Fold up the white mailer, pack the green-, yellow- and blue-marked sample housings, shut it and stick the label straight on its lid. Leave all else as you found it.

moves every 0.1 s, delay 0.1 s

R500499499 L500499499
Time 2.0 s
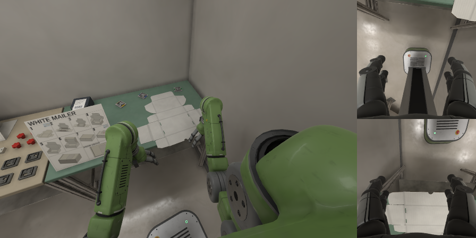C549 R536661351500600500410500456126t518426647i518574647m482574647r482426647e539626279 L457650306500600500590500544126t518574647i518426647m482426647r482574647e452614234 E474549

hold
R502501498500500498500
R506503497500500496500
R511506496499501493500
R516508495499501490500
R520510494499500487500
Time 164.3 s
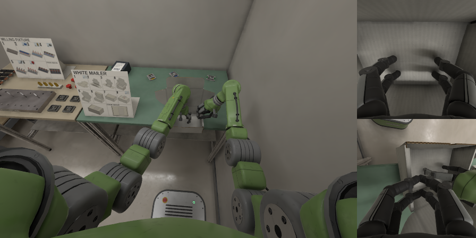C556 R535666366455589503411455503000t519501642i518509648m482512649r482504641e556614288 L505683370501600502400500505078t518544646i518450647m482456646r482544647e475616299 E504556

Rr500525482
R498515498 Lt501498500i500499500m500502500r500496500
R497508498 Li500504500r500498500
R497501497 Li500505500
R497494497 Li500506500
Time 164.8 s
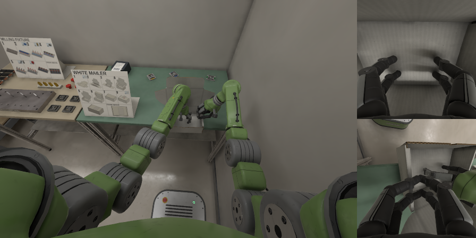C556 R534666365455589503411455503000t519501643i518509648m482511649r482503642e555613287 L505683369500600501400500505075t519543646i518452646m482458646r482546646e474616298 E504556

R500488498m500458471 L498511497t500497500i500506501m500505500r500494500
R508484497 L498508497t500492500i500512501m500511500r500487500
R516485494 L498505497t500488499i500518500m500516499r500481499
R519486492 L498501497t500491499m500513499r500483499
R520486491 L497498496t500498500i500514500m500502500r500492500
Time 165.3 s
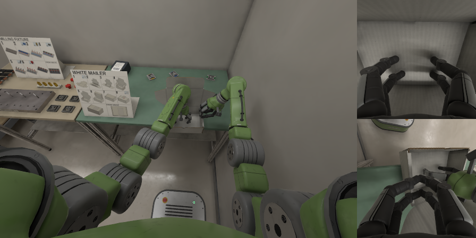C557 R539659362455589502411455504000t519501643i518509648m482510649r482503642e557610284 L505683368501600500400501504055t519533646i518461646m482471645r482532645e474616296 E504556

R519486490 L497494497t500506501i500501501m500491501r500506501
R516486490 L499492500502500500500t500510501i500491501m500486501r500513501
R493503500500500500500 L499501498500500500500m500489501r500511501
hold
hold
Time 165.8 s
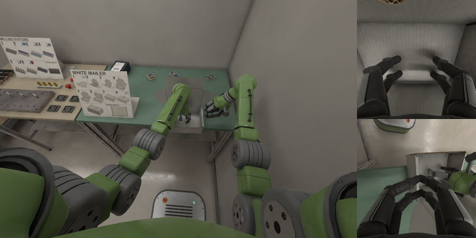C557 R542657360455589502411455504000t519501643i518509648m482510649r482503642e558609284 L504683367500600500400500505067t519542647i518459647m482459647r482542647e474616296 E504556

hold
hold
R506493492 L501496498
R512488488501499500500 L502494499502500500500
R510490490 L506494507507499499500
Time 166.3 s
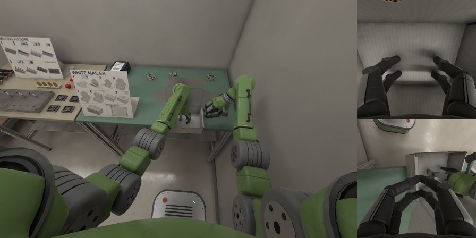C557 R545654358455589502411455503000t519501643i518509648m482510649r482503642e559608281 L505682367500600501400500505068t519542647i518458647m482458647r482542647e474616295 E504556

L509497515512498499500
L509499520512498500500
L506500520510499500500
L504498521506501499500
L502499521504501499500
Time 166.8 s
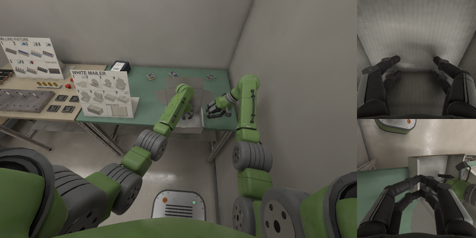C557 R546654357455589502411455503000t519501643i518509648m482510649r482503642e559608281 L509681377501599517400500503068t519542647i518458647m482458647r482542647e476616296 E504556

L501498521502501500500
L501499520502501500500
L501499521502501500500
L501500521502502500500
L502499522
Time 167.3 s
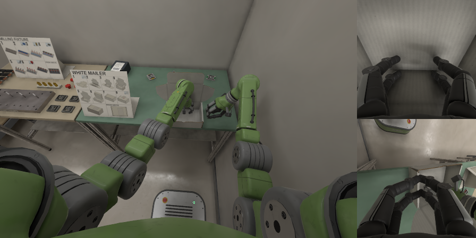C557 R546654357455589502411455503000t519501643i518509648m482510649r482503642e559608281 L510681389501598519400500505068t519542647i518458647m482458647r482542647e479609306 E504556

R500499499500500499500 L502498519502501499500
R504499498502501493500 L500490506
R508499497504502486500 L498479491
R510498496505503482500 L497463483502500500500
R511497497506503481500 L497452482502501500500
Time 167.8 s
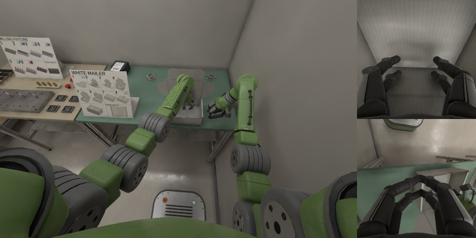C557 R549654357470595507405470503000t519501643i518509648m482510649r482503642e557610277 L510673391502598522400501506068t519542647i518458647m482458647r482542647e478607305 E504556

R512498499506503481500 L491450480502500500500
R514501502505503482500 L483456476
R518502508503502485500 L472470470498500500500
R521504513502501488500 L463482466497500501500
R522506517500501493500 L454493472496500501500
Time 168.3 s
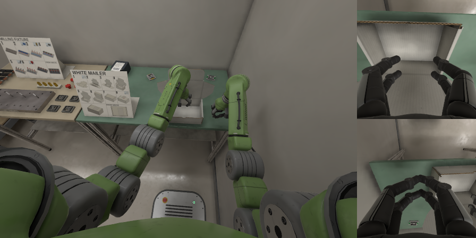C557 R559655361498599515400497506000t519501643i518509648m482510649r482503642e554613277 L500654378503597523400501506068t519542647i518458647m482458647r482542647e471611293 E504556

R521508518499501497500 L449498482495500501500
R520508520498500499500 L447505497494500501500
R520508521498500500500e505495515 L447510509494500501500e481501514
R520509522498500500500 L447513516494500501500
R519511521497500500500 L448512517494500501500
